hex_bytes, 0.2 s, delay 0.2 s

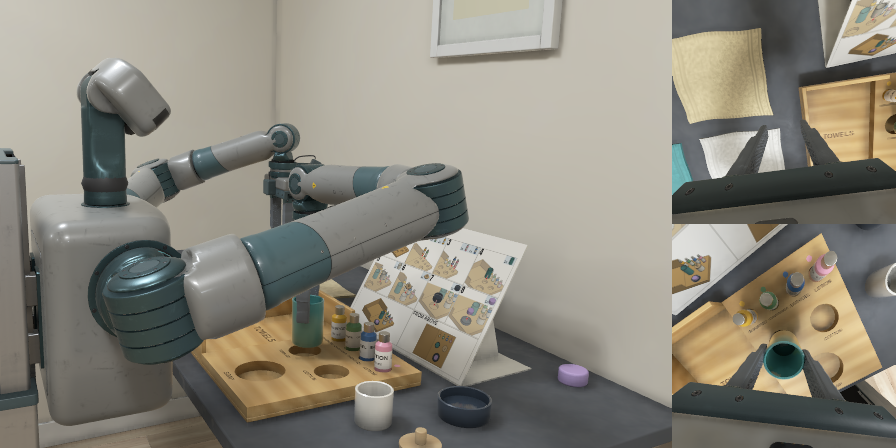R -44 410 1248, 0 100 -1, -21 -1 -98, 63. L -127 345 1590, -1 100 0, 47 1 -88, 60. Base. Camera 1324, 1 18 98, 100 -3 0

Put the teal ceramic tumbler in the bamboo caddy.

8008008008008008008D6800800800800800800889800800800
